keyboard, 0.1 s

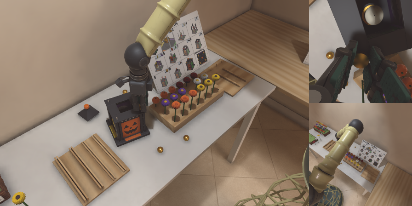R -55 696 648, 0 100 0, 16 0 99, 22. Base. Camera 878, 0 73 69, 100 0 0

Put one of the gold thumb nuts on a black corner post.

> f1 s2 x10
